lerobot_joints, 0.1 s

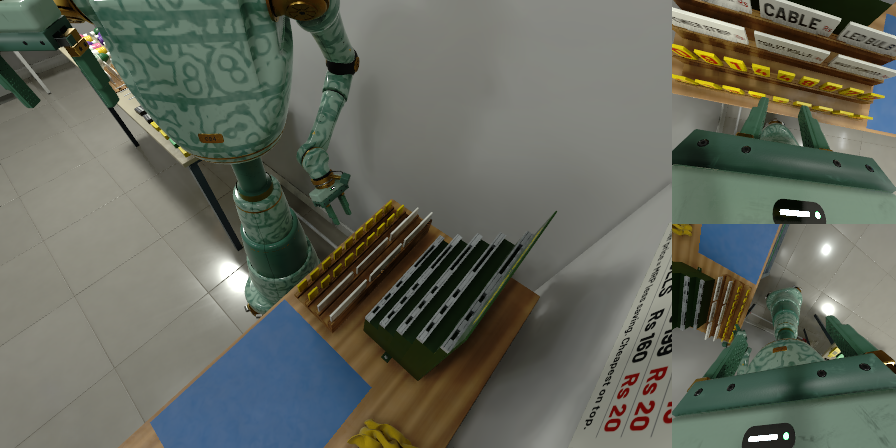R joints 122 25 -93 106 -96 112 -136, 342 -65 714, 0 0 -100, 0 -100 0, 110. L joints -42 14 -14 108 -17 -66 104, 147 311 171, 36 39 -85, 74 -67 0, 43. Torso joints 711. Base. Camera 728 337 959, -57 -4 -82, -3 100 -3
{"right_j1.pos": 122.0, "right_j2.pos": 24.5, "right_j3.pos": -93.2, "right_j4.pos": 105.9, "right_j5.pos": -95.9, "right_j6.pos": 112.2, "right_j7.pos": -135.6, "right_grip.pos": 100, "left_j1.pos": -41.7, "left_j2.pos": 14.2, "left_j3.pos": -14.1, "left_j4.pos": 108.2, "left_j5.pos": -16.9, "left_j6.pos": -66.4, "left_j7.pos": 103.8, "left_grip.pos": 39, "t1.pos": 711.3, "forward.pos": 0.0, "left.pos": 0.0, "turn_left.pos": 0.0}

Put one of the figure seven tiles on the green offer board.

{"right_j1.pos": 122.0, "right_j2.pos": 24.6, "right_j3.pos": -93.3, "right_j4.pos": 105.8, "right_j5.pos": -96.0, "right_j6.pos": 112.2, "right_j7.pos": -135.7, "right_grip.pos": 100, "left_j1.pos": -39.2, "left_j2.pos": 13.4, "left_j3.pos": -14.1, "left_j4.pos": 107.6, "left_j5.pos": -13.0, "left_j6.pos": -68.4, "left_j7.pos": 101.3, "left_grip.pos": 39, "t1.pos": 711.3, "forward.pos": 0.2, "left.pos": 0.0, "turn_left.pos": 0.0}
